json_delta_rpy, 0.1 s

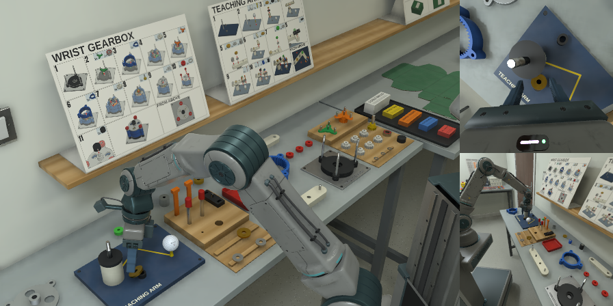R 473 -353 66, 18 13 -98, -17 -97 -16, 54. Base. Camera 473 632 989, -21 -82 -54, -97 25 0

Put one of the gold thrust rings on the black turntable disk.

{"arm": {"position": {"x": 0.0, "y": -0.1, "z": -8.3}, "rotation": {"roll": 0.2, "pitch": 0.3, "yaw": -0.1}}}
